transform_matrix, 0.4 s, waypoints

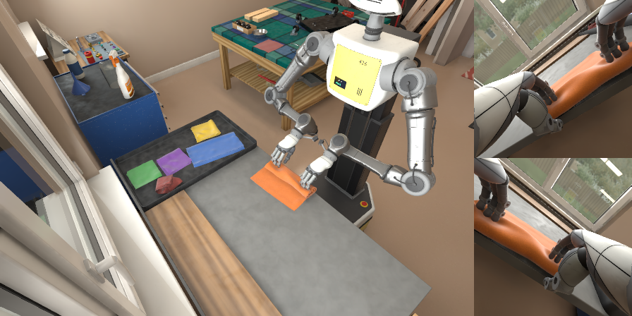R 446 -67 28, 32 1 -95, 95 3 32, 42, tips 14 21 134, 25 80 135, 7 79 135, -11 80 131. L 439 105 27, 32 2 -95, -95 -3 -32, 42, tips 14 -22 134, 25 -80 135, 7 -80 135, -11 -81 131. Base. Camera 1135 614 1061, -37 -59 -72, -81 59 -7
right matrix: -0.036 0.946 0.321 0.446 0.999 0.035 0.011 -0.067 -0.001 0.322 -0.947 0.028; gripper: 0.042; thumb: 0.014 0.021 0.134; index: 0.025 0.080 0.135; middle: 0.007 0.079 0.135; ring: -0.011 0.080 0.131
left matrix: 0.035 -0.946 0.321 0.439 -0.999 -0.031 0.015 0.105 -0.004 -0.321 -0.947 0.027; gripper: 0.042; thumb: 0.014 -0.022 0.134; index: 0.025 -0.080 0.135; middle: 0.007 -0.080 0.135; ring: -0.011 -0.081 0.131
base: 0.000 0.000 0.000

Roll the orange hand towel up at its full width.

right matrix: -0.019 0.838 0.546 0.434 1.000 0.018 0.008 -0.067 -0.003 0.546 -0.838 0.018; gripper: 0.041; thumb: 0.013 0.022 0.134; index: 0.025 0.079 0.135; middle: 0.007 0.078 0.135
left matrix: 0.020 -0.839 0.543 0.430 -1.000 -0.018 0.009 0.105 0.002 -0.543 -0.840 0.016; gripper: 0.040; index: 0.026 -0.078 0.136; middle: 0.006 -0.079 0.135; ring: -0.012 -0.081 0.132
